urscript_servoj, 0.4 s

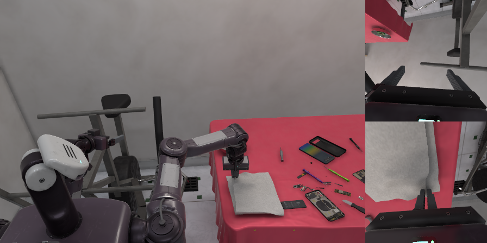R joints 96 -2 104 66 72 -2 -151, 593 -484 26, 26 -2 -97, 7 100 -1, 6. L joints 27 -9 -19 125 6 -85 -4, 575 40 302, 87 -32 -37, 34 94 0, 110. Torso joints 525. Camera -370 -326 940, 85 5 -53, 1 -100 -9
servoj([1.6692, -0.0313, 1.8180, 1.1463, 1.2498, -0.0400, -2.6329]) # right
rq_move(242) # right
servoj([0.4716, -0.1502, -0.3403, 2.1781, 0.0996, -1.4788, -0.0663]) # left
rq_move(0) # left
set_torso([0.525])

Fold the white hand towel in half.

servoj([1.6699, -0.0877, 1.8152, 1.2074, 1.2573, -0.0527, -2.6330]) # right
rq_move(255) # right
